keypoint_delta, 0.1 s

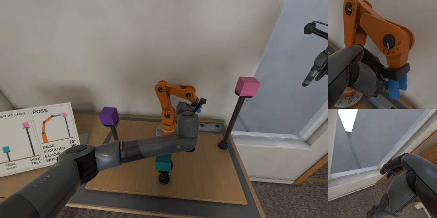R 531 197 453, -4 100 7, 82 0 57, 80, tips 16 -2 124, 28 94 125, 6 95 125, -13 40 67. L 140 397 540, 63 50 59, 69 0 -73, 3, tips 17 -38 123, 24 -57 124, 6 -57 124, -13 -40 67. Base. Head 1 36. Camera 620, 0 59 81, 100 0 0

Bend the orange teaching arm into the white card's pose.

R500500500504499503497500498t500500500i500500500m500500500r500501500 L515493494513494487510494496t500502501i500500500m500500499r500500500 B500500500 E500500
